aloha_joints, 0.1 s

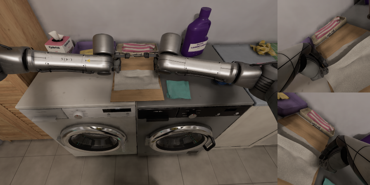R joints 65 43 -68 107 40 -80 78, 699 -99 81, 0 0 -100, 100 1 0, 0, tips 19 50 131, 25 63 134, 7 62 134, -11 61 131. L joints 76 50 -84 109 44 -70 88, 697 114 80, 0 0 -100, -100 0 0, 0, tips 18 -48 132, 24 -62 135, 6 -62 134, -11 -59 131. Torso joints 703. Base. Head 0 49. Camera 135 0 548, 66 0 -76, 0 -100 0
[1.329, 0.866, -1.470, 1.909, 0.768, -1.219, 1.528, 0.00, 0.018, -0.048, 0.132, 0.024, -0.062, 0.135, 0.006, -0.062, 0.134, -0.011, -0.059, 0.131, 1.140, 0.756, -1.190, 1.870, 0.692, -1.399, 1.358, 0.00, 0.019, 0.050, 0.131, 0.025, 0.063, 0.134, 0.007, 0.062, 0.134, -0.011, 0.061, 0.131, 0.703, 0.000, 0.000, 0.000, 0.000, 0.851]

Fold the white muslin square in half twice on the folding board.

[1.362, 0.887, -1.455, 1.949, 0.836, -1.258, 1.515, 0.00, 0.019, -0.060, 0.127, 0.023, -0.053, 0.132, 0.006, -0.057, 0.133, -0.011, -0.059, 0.131, 1.173, 0.776, -1.179, 1.910, 0.759, -1.438, 1.367, 0.00, 0.019, 0.059, 0.127, 0.024, 0.055, 0.131, 0.006, 0.060, 0.133, -0.011, 0.060, 0.131, 0.703, 0.000, 0.000, 0.000, 0.001, 0.852]
